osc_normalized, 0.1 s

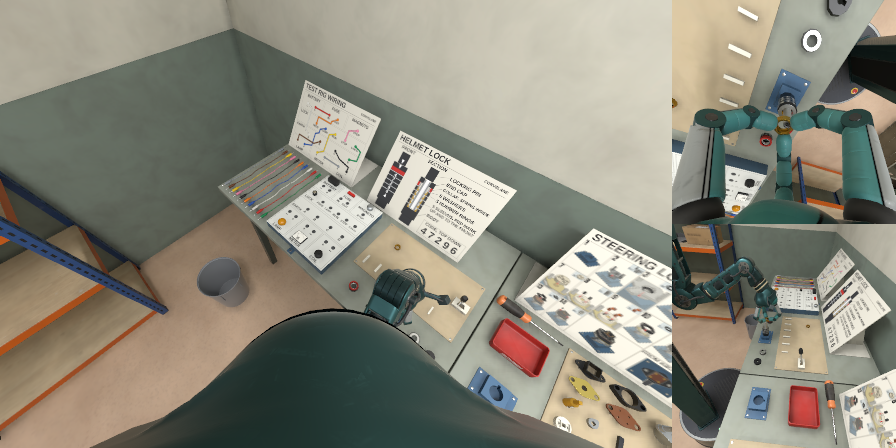R 320 -176 118, 0 -1 -100, -63 78 -1, 18, tips 0 -17 135, 15 9 135, -15 9 135. Base. Camera 101 -2 833, 57 -1 -82, -2 -100 0

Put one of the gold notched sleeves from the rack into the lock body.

[0.000, 0.024, -0.018, 0.000, 0.002, 0.042, 0.96, 0.000, 0.000, 0.000, 0.000, 0.000, 0.000, 0.000, 0.000, 0.000, 0.000, 0.000, 0.000]
